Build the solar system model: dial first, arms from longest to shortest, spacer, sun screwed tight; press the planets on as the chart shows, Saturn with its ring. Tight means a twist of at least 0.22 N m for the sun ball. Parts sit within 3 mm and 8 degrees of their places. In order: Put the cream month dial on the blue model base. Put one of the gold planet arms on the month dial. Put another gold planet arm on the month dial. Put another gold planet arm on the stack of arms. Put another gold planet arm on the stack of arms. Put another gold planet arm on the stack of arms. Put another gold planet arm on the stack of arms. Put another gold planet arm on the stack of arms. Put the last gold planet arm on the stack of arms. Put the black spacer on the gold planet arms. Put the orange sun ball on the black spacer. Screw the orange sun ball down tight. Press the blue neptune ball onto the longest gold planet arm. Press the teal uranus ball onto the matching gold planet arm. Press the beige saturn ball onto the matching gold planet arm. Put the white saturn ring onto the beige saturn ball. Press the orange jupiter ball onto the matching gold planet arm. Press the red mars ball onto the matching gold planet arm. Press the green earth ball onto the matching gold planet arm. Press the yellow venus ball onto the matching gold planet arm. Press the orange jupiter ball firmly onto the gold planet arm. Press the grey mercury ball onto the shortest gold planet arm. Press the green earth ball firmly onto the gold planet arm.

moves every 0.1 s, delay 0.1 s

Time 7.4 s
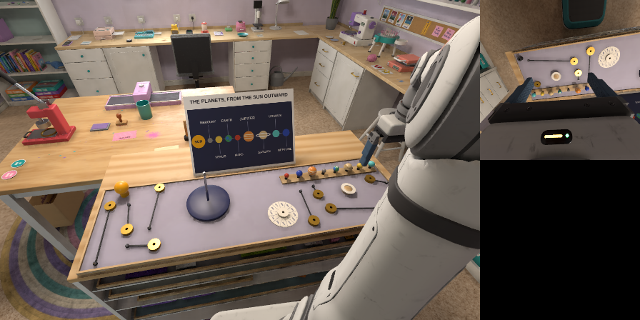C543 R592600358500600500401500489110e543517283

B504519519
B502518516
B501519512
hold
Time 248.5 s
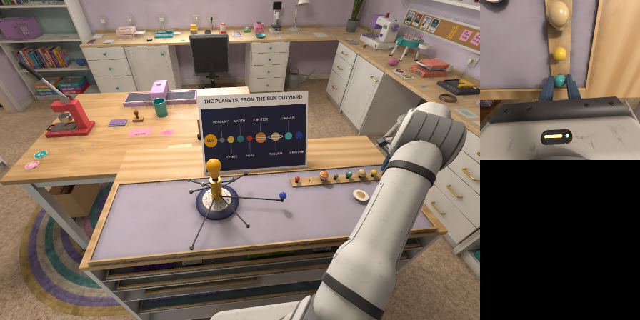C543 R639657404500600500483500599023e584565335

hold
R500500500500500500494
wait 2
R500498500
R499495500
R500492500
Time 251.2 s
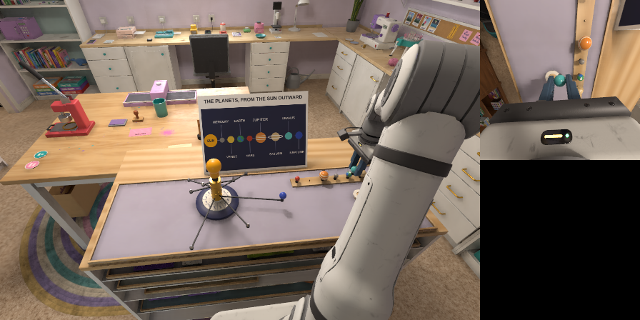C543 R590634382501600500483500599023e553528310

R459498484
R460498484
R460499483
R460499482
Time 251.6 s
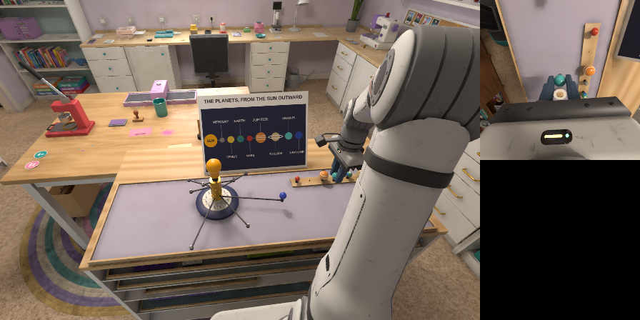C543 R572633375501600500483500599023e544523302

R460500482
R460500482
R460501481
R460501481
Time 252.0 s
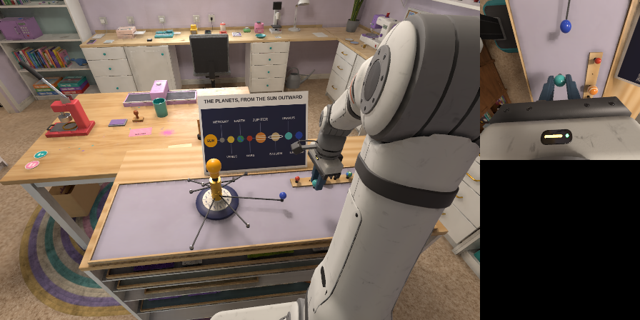C543 R554633367501600500483500599023e537519294

R459501480
R459501480
R459501480
R459501481
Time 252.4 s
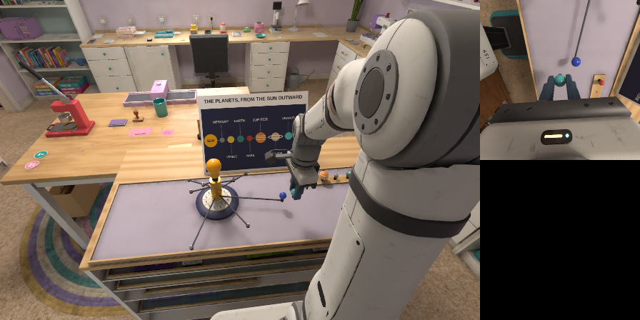C543 R536634358501600500483500599023e532517285

R458501481
R458500481
R459499482
R459499482
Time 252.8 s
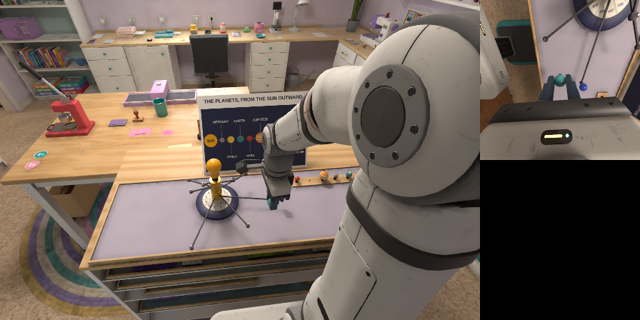C543 R518634350501600500483500599023e529516279

R459500483
R460501482
R461501482
R460500482
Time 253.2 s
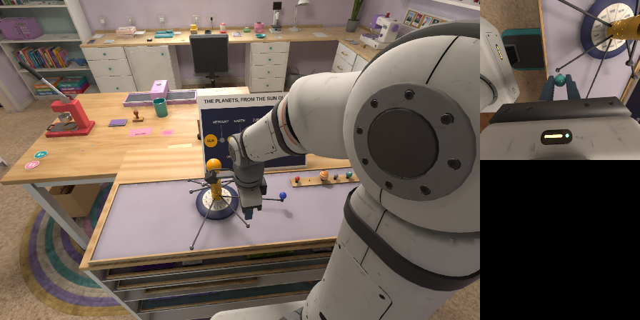C543 R501634342501600500483500599023e527516276

R459500482
R459501483
R460501483
R459500482
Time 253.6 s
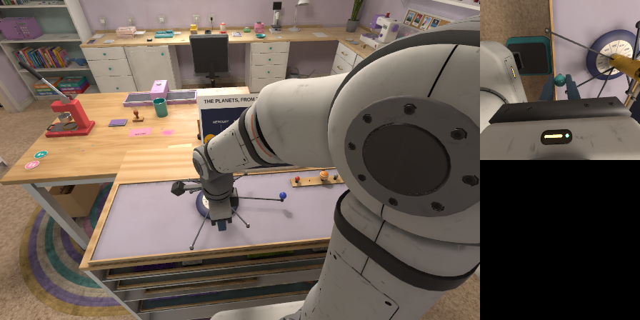C543 R483635334501600500483500599023e524516276

R458500482
R466505486
R477511492
R489511497
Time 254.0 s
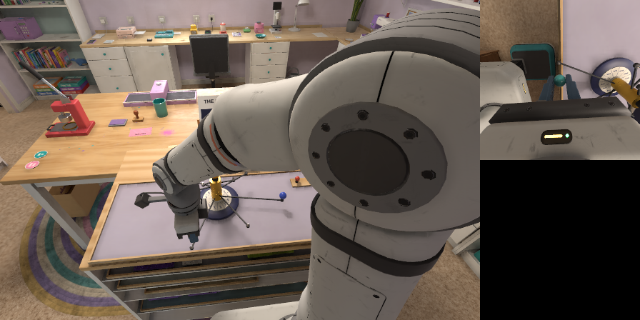C543 R467636326501600500483500599023e519517279

R497510499
R501507500
R501505501
R500503501
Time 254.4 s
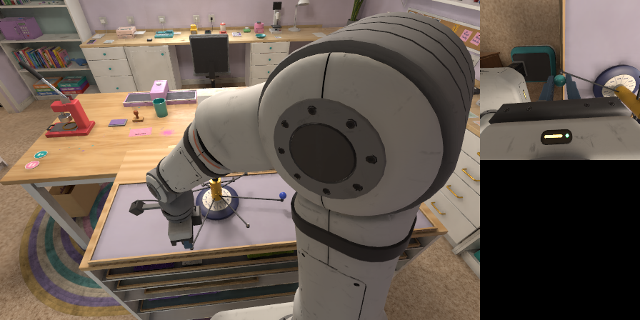C543 R464640325500600500483500599023e515518281

R500501500
hold
hold
R500501500
R501502501
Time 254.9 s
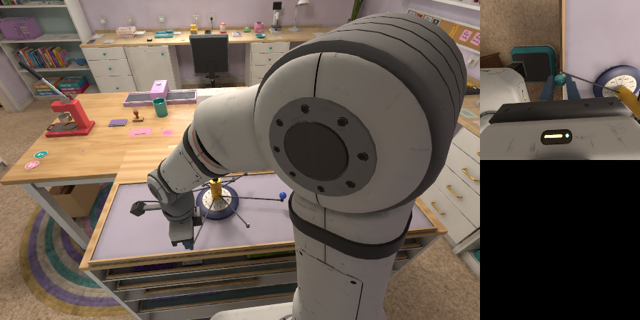C543 R464641326500600500483500599023e515518281

R501503501
R501504501
R501504501
R500504501
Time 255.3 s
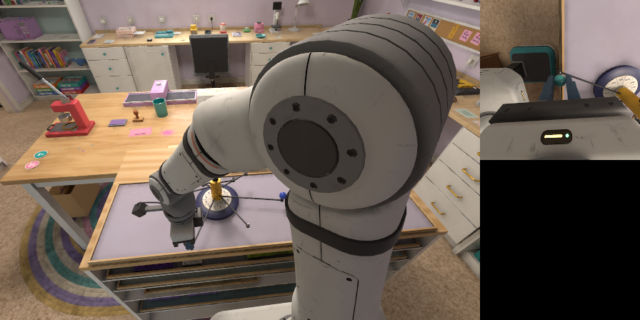C543 R464642326500600500483500599023e514518282

R500503500
R500502500
R501502500
hold
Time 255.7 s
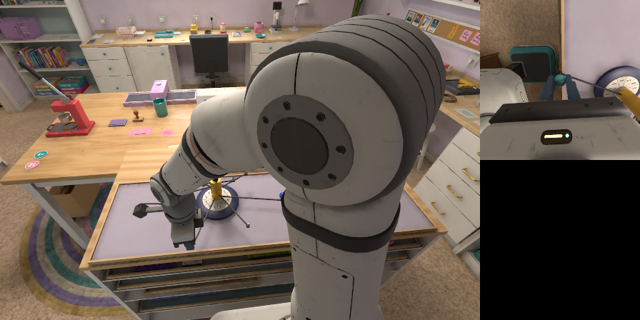C543 R464644326500600500483500599023e513518283

hold
R500500500
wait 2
R500501500
R500503500
R500504500
R500505500
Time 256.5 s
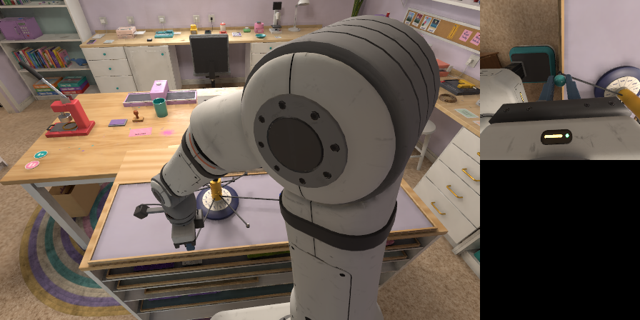C543 R464645326500600500483500599023e512519284

R500505500
R500505500
R500503500
hold
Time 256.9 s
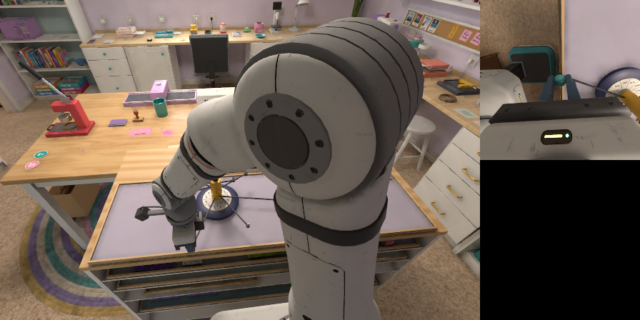C543 R464647326500600500483500599023e511519285

hold
R500502500
R500503499
R501503499
R501504499
hold
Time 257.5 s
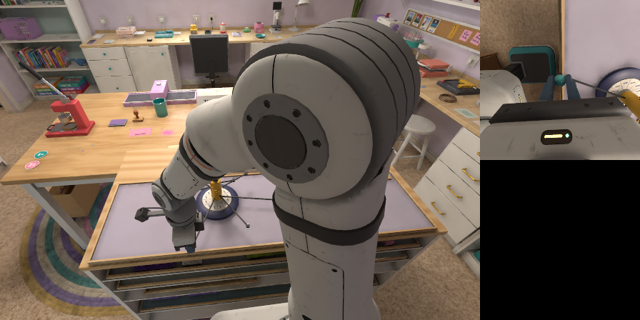C543 R464647326500600500483500599023e511519285

hold
R501501500
R501500500
R501499500
R501498500
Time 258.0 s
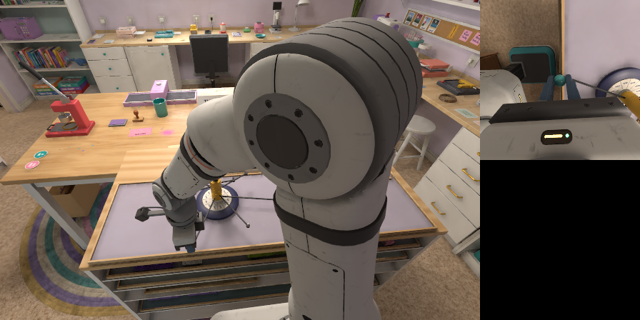C543 R464647326500600500483500599023e511519285

hold
hold
R501499500501500500514
hold
hold
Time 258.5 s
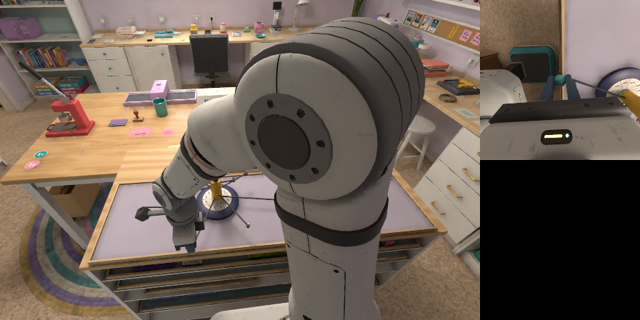C543 R465647326500600500483500599023e511519284

hold
hold
hold
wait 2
R500494500
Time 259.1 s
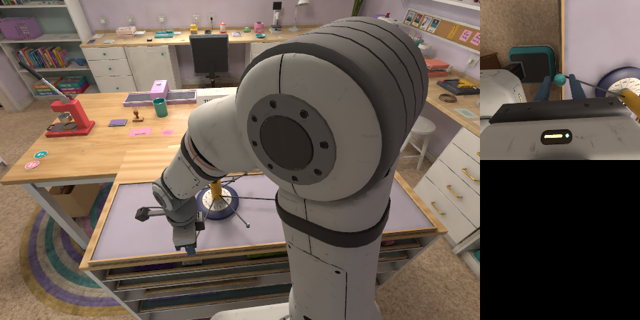C543 R465646326500600500483500599037e512519284

R500488500
R500483500
R501480501
R506477504
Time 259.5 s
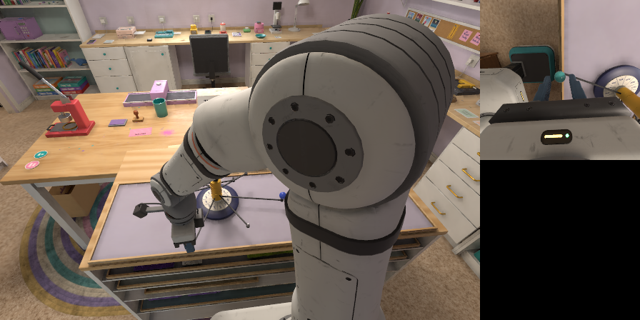C543 R465642326500600501483499599037e514518282

R515477508
R528486515
R539496520
R544501521
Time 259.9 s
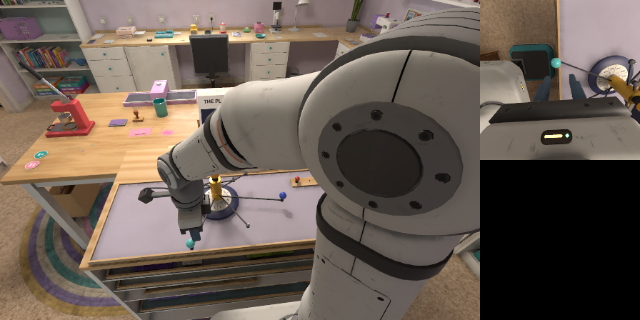C543 R471633330500600500483500599037e521516277

R545501520
R545502521500500499500
R545502523
R546502524
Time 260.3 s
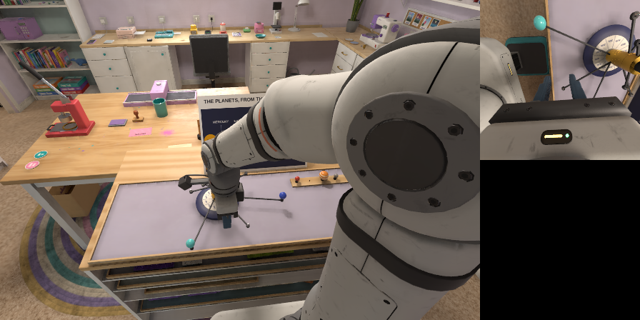C543 R491634339499600500484500599037e526516276

R547502524
R547502525
R546502527500500499504
R546502525
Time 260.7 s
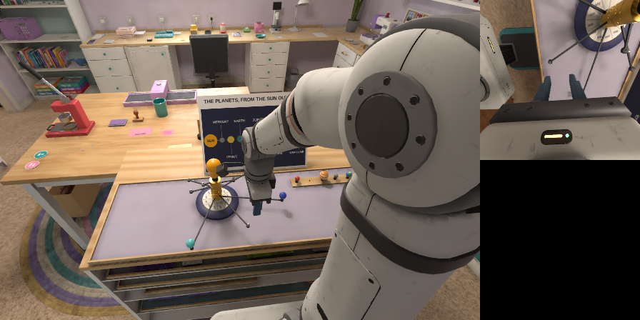C543 R511634349499600500484500599037e528516280

R546502524
R546502523501500499500
R545503523
R545503523
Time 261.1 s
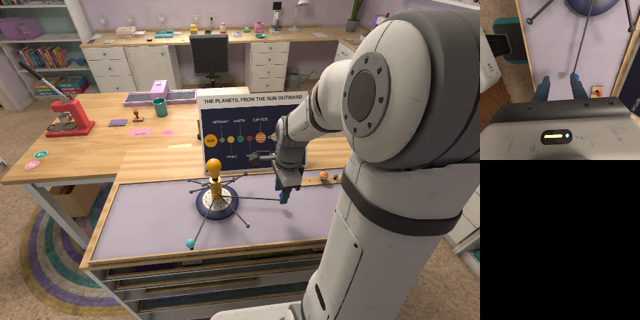C543 R531635360499600500484500599041e531518288

R545503523
R546503522
R547502522
R547502523
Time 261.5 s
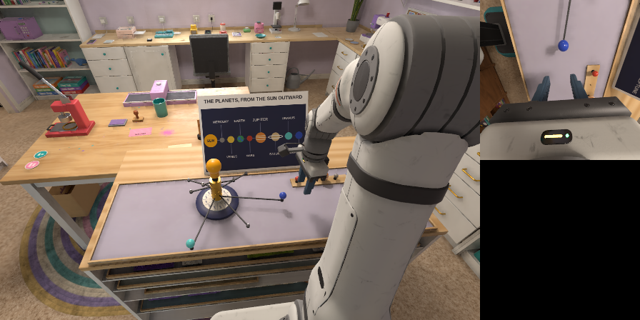C543 R550636369500600500484500599041e536520297

R546503525
R545505525
R545506523500500499506
R545505523
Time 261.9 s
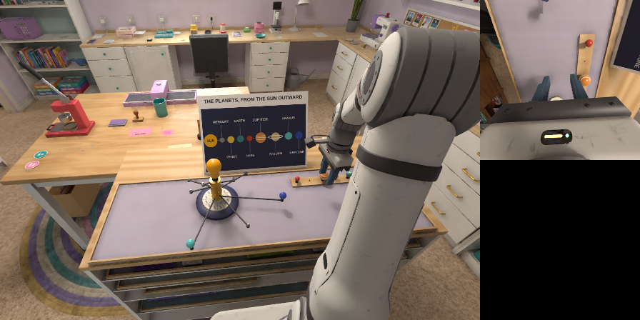C543 R570637380500600500484500599041e545525308

R546503524
R546504524
R545505523
R544504523
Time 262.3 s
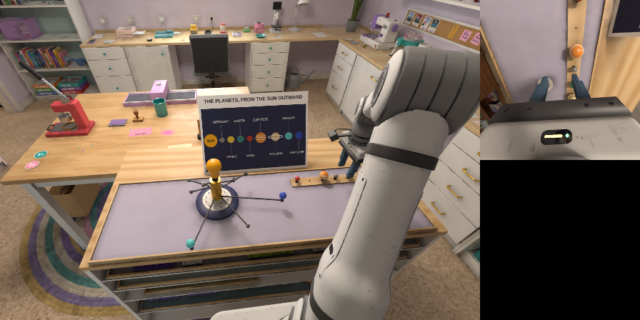C543 R591639390500600500484500599047e555533318

R542503523
R537507519
R529512513
R517515506
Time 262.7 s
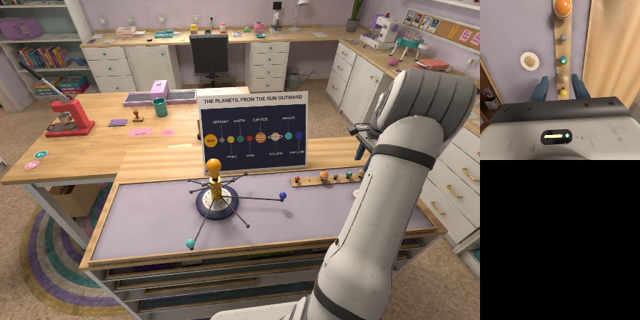C543 R609641399500600500484500599047e566543327

R506515502
R500512500
R500509499
hold
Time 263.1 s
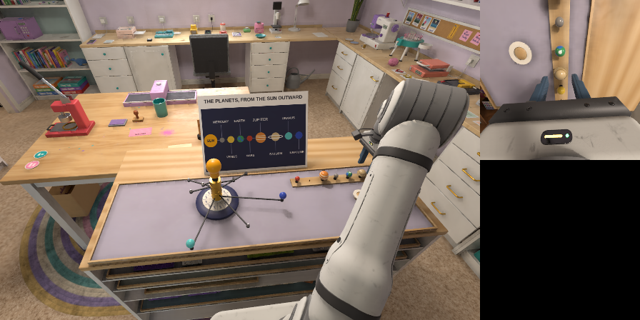C543 R613648401500600500484500599047e569547330

R500501500
R499500500
hold
R500500500500500500496
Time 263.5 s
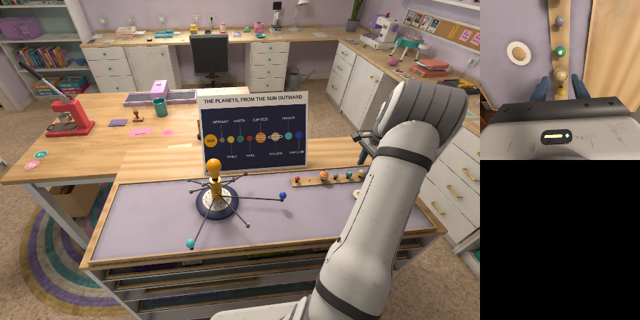C543 R613649401501600500484500599047e569548330

R500502500
R501506500
R501509501
R501511501
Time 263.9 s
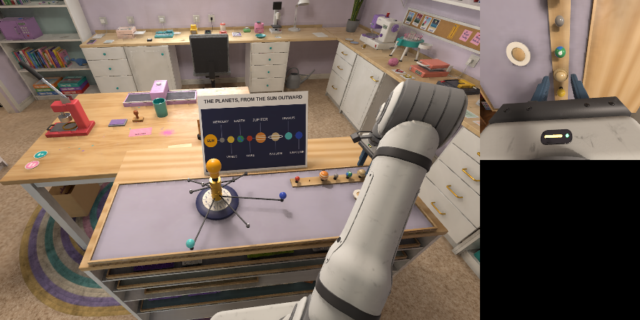C543 R613650401501600500484500599043e570548331

R501511501
R500510500
R500508499
R500506499
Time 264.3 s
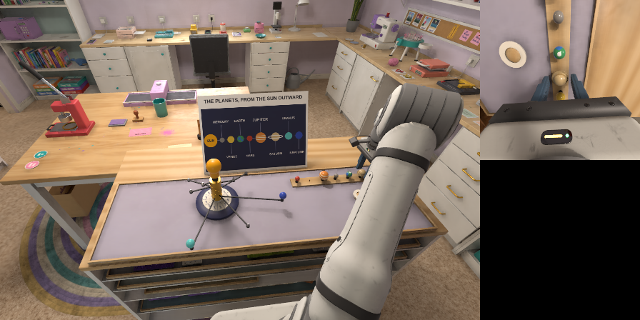C543 R614655401501600500484500599043e571550332

R500504500
R499503500
hold
hold
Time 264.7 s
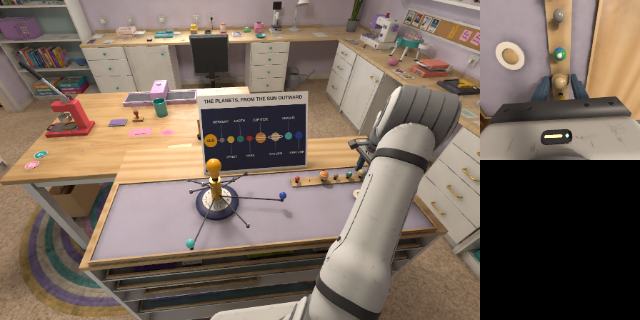C543 R614657401501600500484500599043e571551333

hold
R500500500500500500494
hold
hold
R500500500500500500494
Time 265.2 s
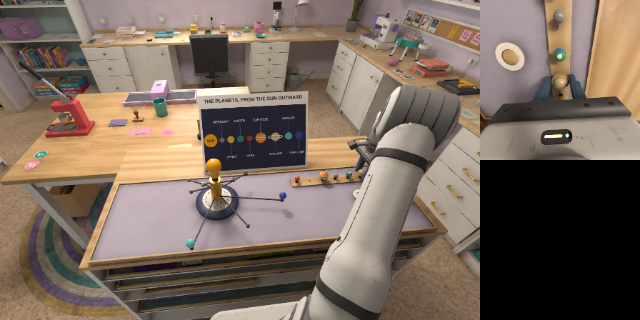C543 R613657401501600500484500599037e571551333

hold
R500499500500500500494
hold
R500500500500500500494
R500500500
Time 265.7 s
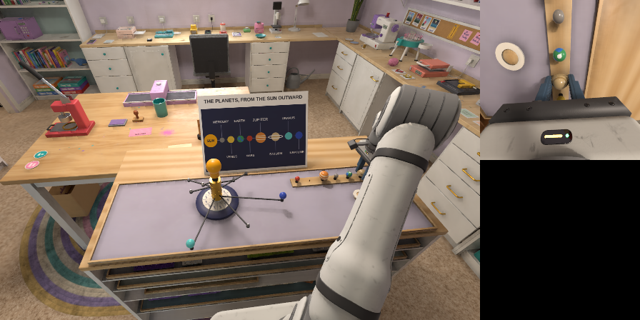C543 R613657401501600500484500599032e571551333

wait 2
R500498499
R501496499
R501493500
R500490500
